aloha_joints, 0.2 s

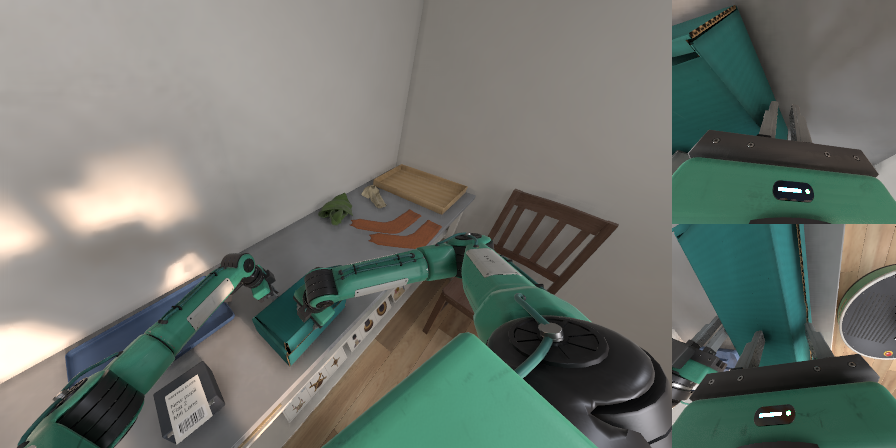R joints 51 48 -80 121 43 -76 -33, 492 -175 114, 30 9 -95, -91 -27 -31, 60. L joints 57 -1 -70 52 68 -69 -50, 655 -124 60, -4 -37 -93, 100 -9 0, 18. Torso joints 741. Base. Camera 129 -47 764, 67 -41 -62, -53 -85 0
[0.987, -0.021, -1.221, 0.908, 1.193, -1.205, -0.871, 0.17, 0.897, 0.845, -1.398, 2.108, 0.753, -1.324, -0.572, 0.55, 0.741, 0.000, 0.000, 0.000]

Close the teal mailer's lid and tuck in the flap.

[0.987, -0.021, -1.221, 0.909, 1.192, -1.205, -0.870, 0.17, 0.926, 0.805, -1.401, 2.039, 0.902, -1.400, -0.625, 0.54, 0.741, 0.000, 0.000, 0.000]
